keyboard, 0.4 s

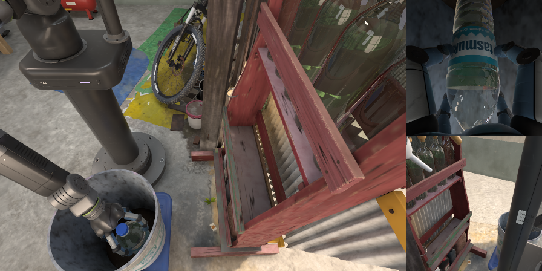R -224 726 119, 52 80 -29, 84 -42 34, 90, tips 0 -53 146, 51 1 146, 0 53 147, -56 0 147. Camera 784, 2 80 59, 100 -2 0

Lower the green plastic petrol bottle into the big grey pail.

> z13 thumb 0 -5 0 index 7 0 0 middle 0 9 0 ring -7 0 0
